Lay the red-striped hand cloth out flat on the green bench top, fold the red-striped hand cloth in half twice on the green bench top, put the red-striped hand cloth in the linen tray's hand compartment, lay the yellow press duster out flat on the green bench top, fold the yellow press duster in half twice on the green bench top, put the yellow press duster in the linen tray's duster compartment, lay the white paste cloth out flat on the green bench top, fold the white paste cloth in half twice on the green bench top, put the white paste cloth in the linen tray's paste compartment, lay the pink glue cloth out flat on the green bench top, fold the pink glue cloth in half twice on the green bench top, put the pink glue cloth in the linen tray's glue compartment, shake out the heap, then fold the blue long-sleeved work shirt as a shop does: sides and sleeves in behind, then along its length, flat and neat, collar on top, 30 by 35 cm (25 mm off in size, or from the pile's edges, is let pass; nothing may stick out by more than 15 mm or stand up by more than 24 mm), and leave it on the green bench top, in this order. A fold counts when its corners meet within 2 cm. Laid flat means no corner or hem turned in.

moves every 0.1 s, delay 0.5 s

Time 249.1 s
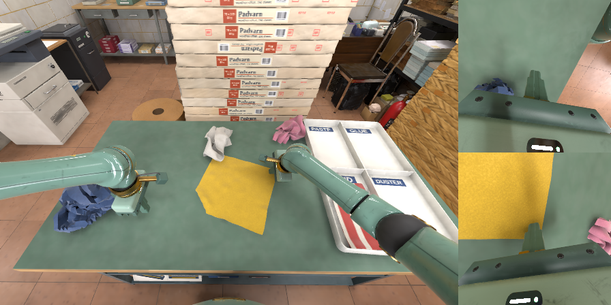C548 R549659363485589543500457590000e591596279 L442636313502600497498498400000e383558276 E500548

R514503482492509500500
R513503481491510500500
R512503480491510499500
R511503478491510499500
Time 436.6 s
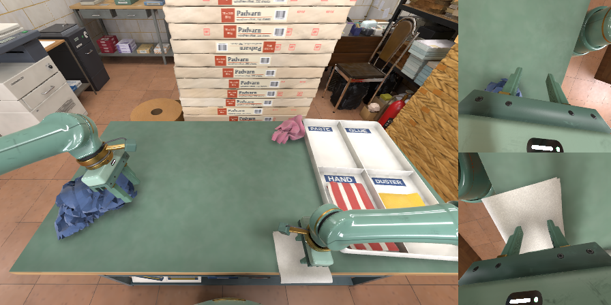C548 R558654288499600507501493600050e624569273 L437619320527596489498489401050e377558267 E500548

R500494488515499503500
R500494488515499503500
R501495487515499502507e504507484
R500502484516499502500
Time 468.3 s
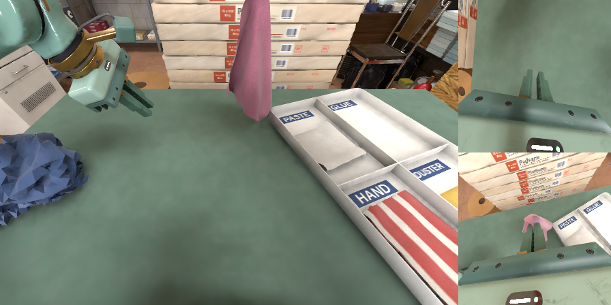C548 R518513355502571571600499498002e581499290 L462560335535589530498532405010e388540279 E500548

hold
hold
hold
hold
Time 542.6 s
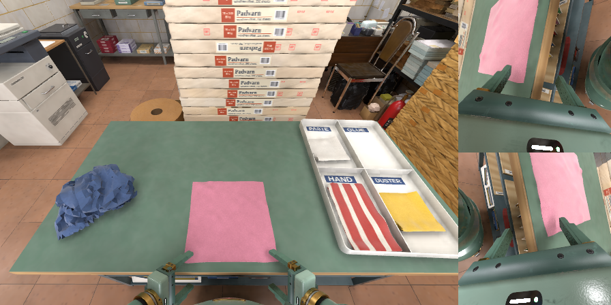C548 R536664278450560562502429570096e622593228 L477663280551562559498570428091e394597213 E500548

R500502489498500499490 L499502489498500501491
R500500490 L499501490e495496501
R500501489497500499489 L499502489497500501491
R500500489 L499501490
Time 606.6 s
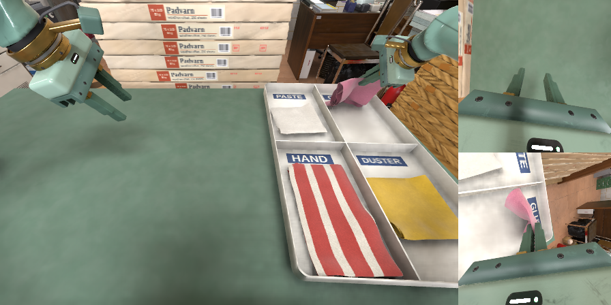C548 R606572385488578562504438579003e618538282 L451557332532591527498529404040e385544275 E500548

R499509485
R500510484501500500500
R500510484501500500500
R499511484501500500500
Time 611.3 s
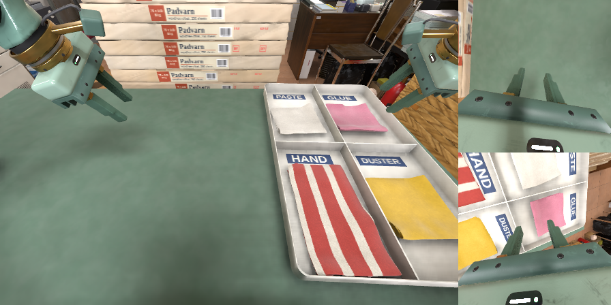C548 R596561345493592539504461592050e633532263 L451558333532591527498529404040e385544275 E500548

R500476500e496482499 L500476500e503475495
R500477499e496482498 L500478499e503477495
R500477499e496480498 L500477499e503476495
R500479499e496481498 L500478499e503478495
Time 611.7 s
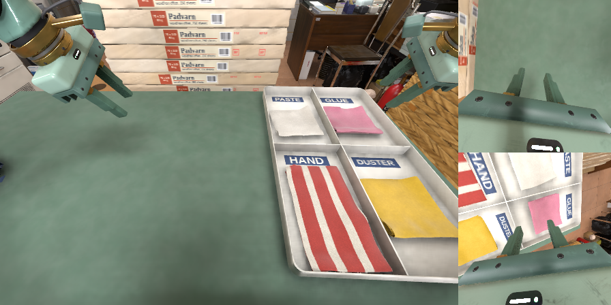C548 R596559348492592539504461592050e631531267 L451556336532591528497530405040e385540277 E500548

R500479500e496480497 L500479500e503478495
R500478500501500500500e496479497 L500478500e502476494
R500477499e496479497 L500478499e502476495
R500479499e496480498 L500479499e502478495
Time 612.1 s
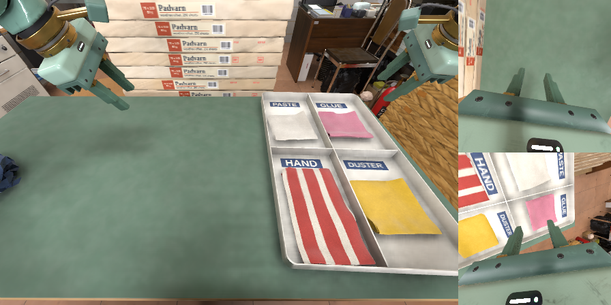C548 R596558352492592539504461592050e629533270 L451555339532591528497530405040e386540279 E500548

R499479500e496479499 L500478499e503478496
R500479500e496480499 L500479500e503478496
R500478499500500500500e496480499 L500478500e503478496
R500479499e496480499 L500479499e502478496
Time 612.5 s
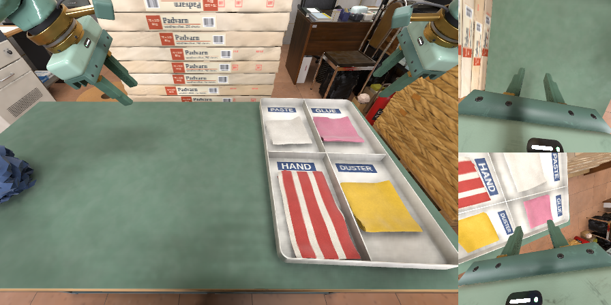C548 R596558357492592539504461592050e627532274 L451556344532591528497530405040e388538281 E500548

R500481500e496482499 L499481499e502480496
R500480500e496481499 L499480500e502479496
R500478500e496480499 L500478500e503478497
R500480499e496481499 L501480499e503479497
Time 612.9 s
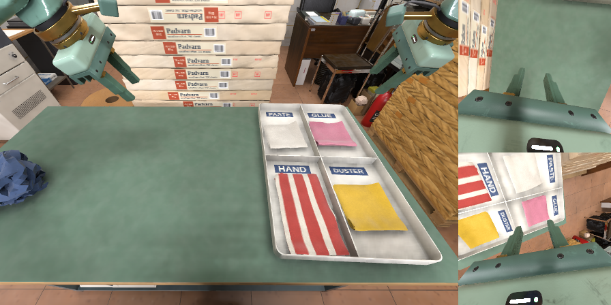C548 R596558360492592540504461592050e626534277 L451555348532591528497530405040e389539283 E500548

R500480499e496480499 L500480500e503479497
R500478500e496478499 L500477500e503476497
R500477500e495479500 L500478500e502476497
R500479500500500500500e495480500 L500479500e502477497
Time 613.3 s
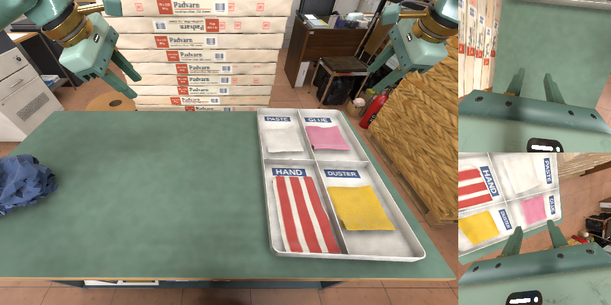C548 R596559364492592539504461592050e624534280 L451556351532591528498530405040e390538285 E500548

R500479500e496480500 L500479500e503478498
R500479500e496481500 L500479500500500500500e502479498
R500483499e496485500 L500483499e502482498
R500488500e497486499 L500487500e501484497
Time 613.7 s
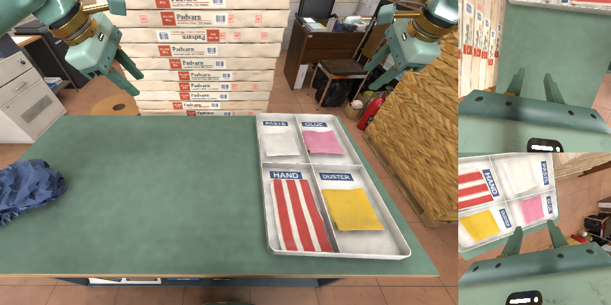C548 R596559367492592539504461592050e622535283 L451556355532591528497530405040e391538287 E500548

R500492500500500500500 L500492500
hold
hold
hold
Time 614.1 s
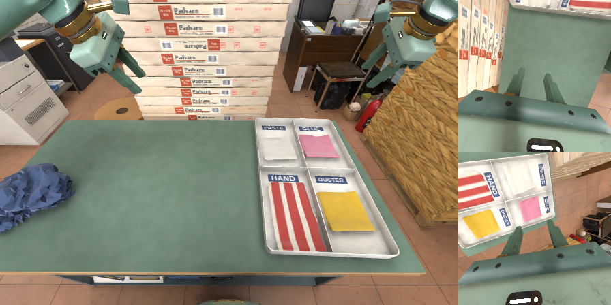C548 R596559370492592539504461592050e621536285 L451557357532591527497530405040e392538289 E500548

hold
hold
B500501500
B500505500
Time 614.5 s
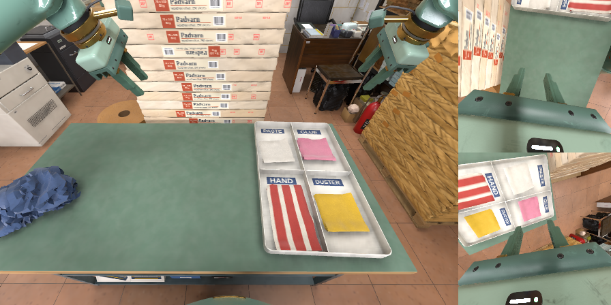C548 R596562371492592539504461592050e620538287 L451559359532591527497530405040e393539290 E500548

L499499500 B500512500
B500519500
B500525500
B500530500
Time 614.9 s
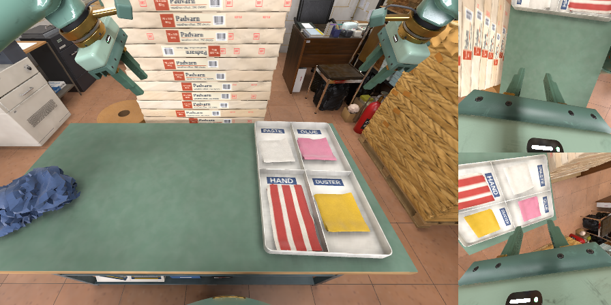C548 R596562371492592539504461592050e620538287 L451559359532591527497530405040e392539290 E500548

B500536500
B499541500
B499546500
B500551500
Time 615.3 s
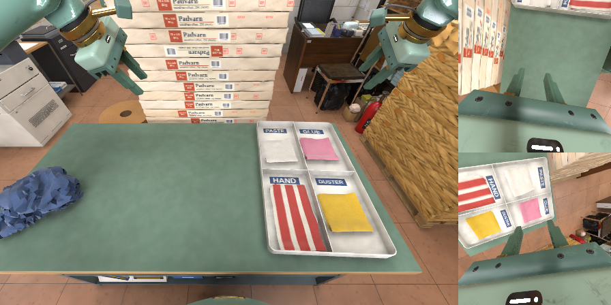C548 R596562371492592539504461592050e618538286 L451559359532591527497530405040e391539289 E500548

B500554500
B500557500
B500559500
R499499499 B500561500
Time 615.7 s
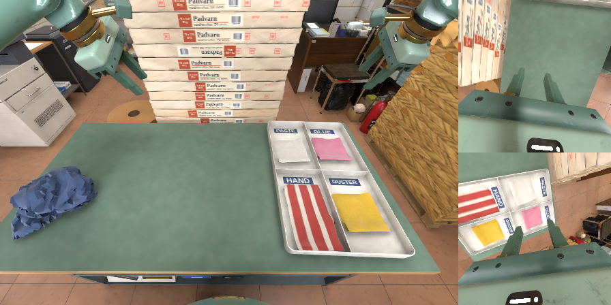C548 R596562371492592539504461592050e619538286 L451559359532591527497530405040e392539289 E500548

B499562500
B499562500
B500561500
B500560500
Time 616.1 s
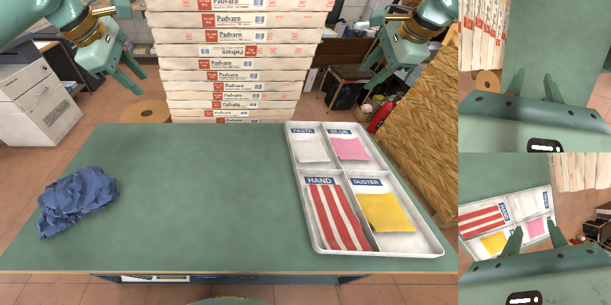C548 R596562371492592539504461592050e616537286 L451559359532591527497530405040e389539289 E500548

B500558500
B500556500
B500553500
B499549500
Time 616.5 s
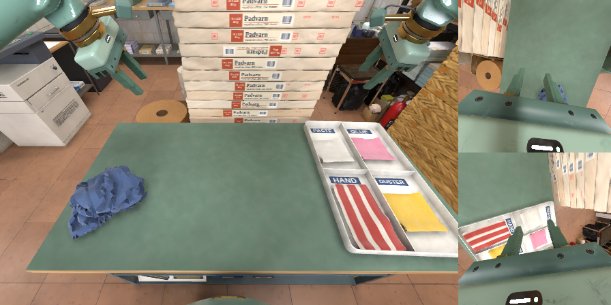C548 R596562371492592539504461592050e617538287 L451559359532591527497530405040e389539290 E500548

B499544500
B500539500
B500534500
B500528500
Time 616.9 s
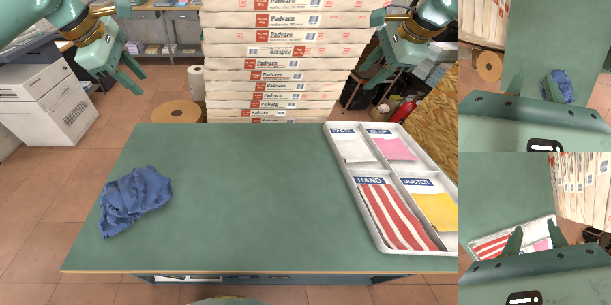C548 R596562371492592539504461592050e620538286 L451559359532591527497530405040e393539289 E500548

B500523500
B500516500
B500510500
hold
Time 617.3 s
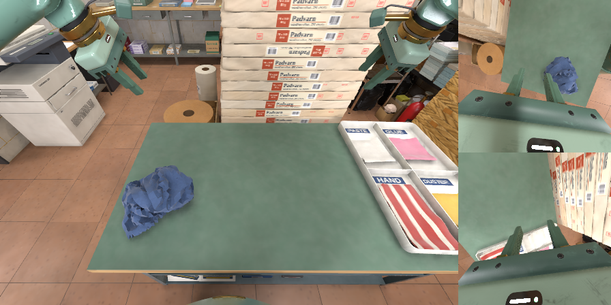C548 R596562371492592539504461592050e619538287 L451559359532591528497530405040e391539290 E500548

hold
hold
hold
hold
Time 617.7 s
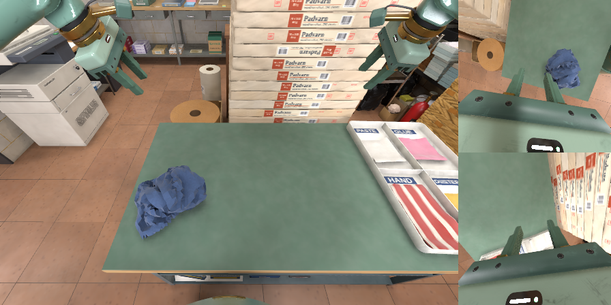C548 R596561371492592539504461592050e620537287 L451559359532591527497530405040e393539289 E500548

hold
hold
R492504492500499503500 L499516494498502501505
R483508486501497505500 L497532488496504501503
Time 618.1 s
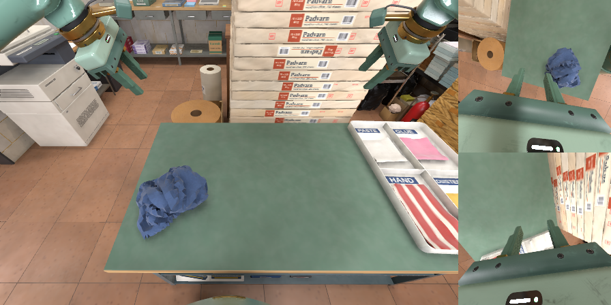C548 R596562371492592539504461592050e620537286 L451559359532591527497530405040e392539289 E500548

R479511483501497506500 L495539485496505501500
R479511484501497506500 L494539485496505501500
R480512484501496507500 L495539486496505502500
R480512484501496507500 L496538487495504502503
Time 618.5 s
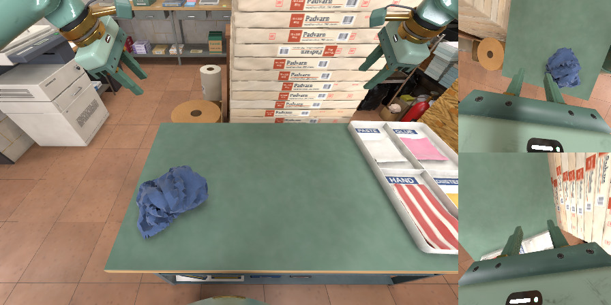C548 R596562371492592539504461592050e620537286 L451559359532591527497530405040e392539289 E500548

R480511484501496507500 L496537487495504502500
R480510483501497506500 L496538487496505501500
R480511482500497506500 L495538487496505501500
R480512482500496506500 L494539486495505502503
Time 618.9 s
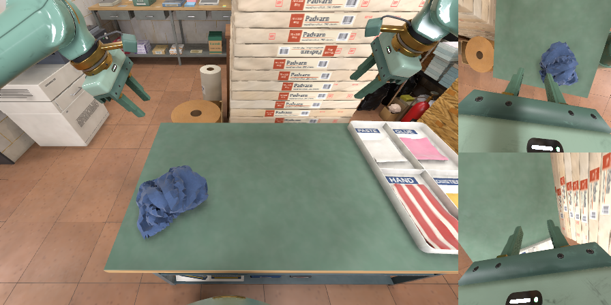C548 R588566365484590540503460592050e624541282 L450574354532593520491524403043e389546286 E500548

R480511483501496507500 L495538486495504502500
R480511484501496507500 L496538486496504501500
R480511483501496507500 L496537486496505501500
R481510484501497506500 L495535487496505502500
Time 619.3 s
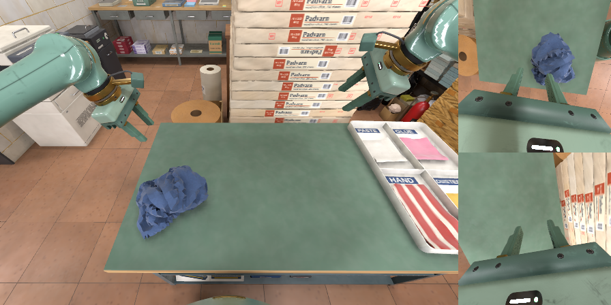C548 R578571357472587540502459591050e629546276 L448593347531594511483517403046e387555282 E500548

R488506490 L497522492
L499507497499501500504
L500500500500500500500
L500499500500500500497
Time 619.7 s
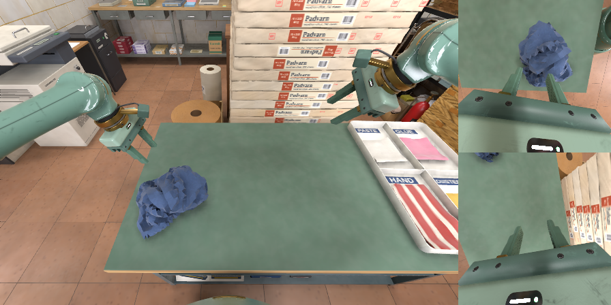C548 R571576351463584540502458591050e630549273 L446607342529596504477511403049e386560280 E500548

hold
hold
hold
hold
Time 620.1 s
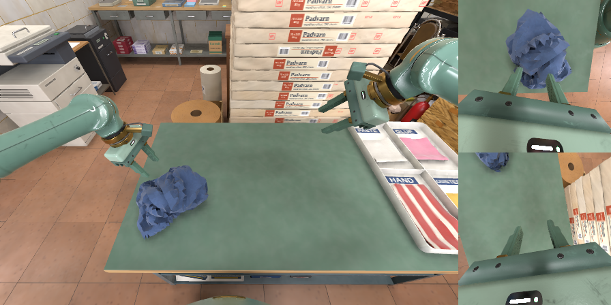C548 R566579347458581540502457590050e632551270 L445617339528596498472507404053e387564278 E500548

hold
L500499499
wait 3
L503510499
L505520498
L506525497
L505525497
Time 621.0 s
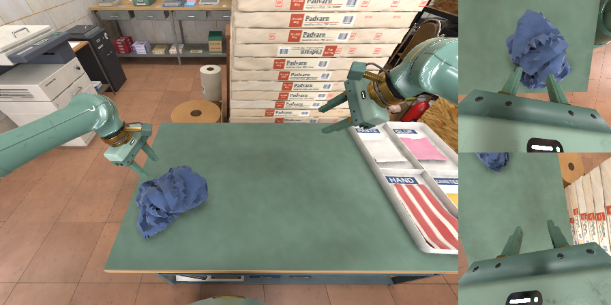C548 R566579347458582540502457590050e632550270 L445617339528596499472507404050e386563278 E500548

L506525496
L507524496
L506524496
L506524497
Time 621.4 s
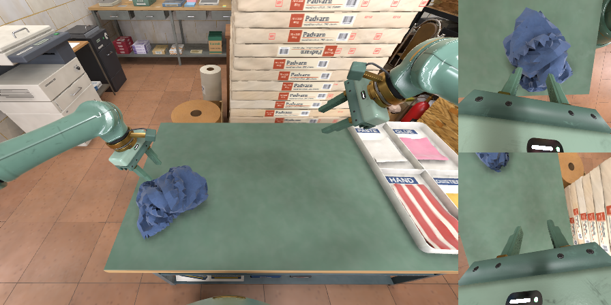C548 R566579347458582540502457590050e632550270 L446622339528596498472507404050e387566278 E500548

L506524497
L506524497
L506525496
L505523496
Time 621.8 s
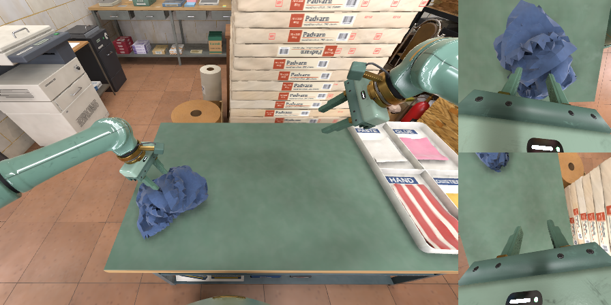C548 R566579347458582540502457590050e632550270 L449633337528596498472506404050e390571278 E500548

L503515497
hold
hold
L500500500500500500490
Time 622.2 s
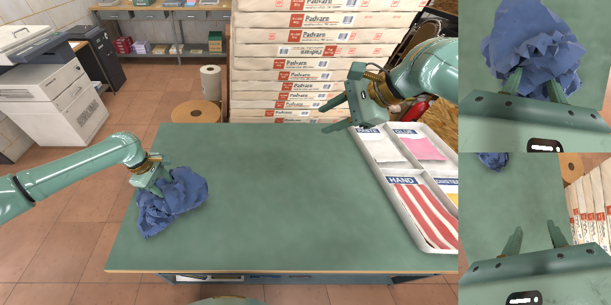C548 R566579347458582540502457590050e632550270 L452645336528596498472506404050e393577277 E500548

L500500500500500500490
L500500500500500500490
L500500500500500500490
L500500500500499500490
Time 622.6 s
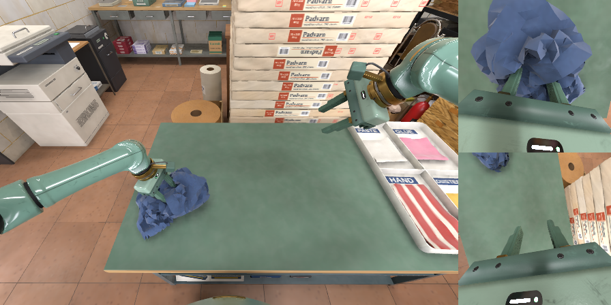C548 R566579347458582540502457590050e632550270 L453649335528596498472507404050e394579277 E500548

L500500499500500500490
L500500499500500500490
L500500500500500500490
L500500500500500500490
